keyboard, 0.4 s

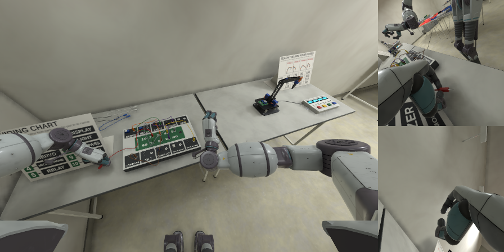R 143 528 480, 45 33 83, -28 -83 48, 6, tips 24 39 133, 26 77 135, 9 54 93. L -500 718 293, 0 100 0, -99 -1 10, 0, tips 24 -44 133, 27 -70 135, 9 -55 79. Base. Head 0 51. Camera 740, 0 78 63, 100 0 0

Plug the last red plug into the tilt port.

L> d1 r20
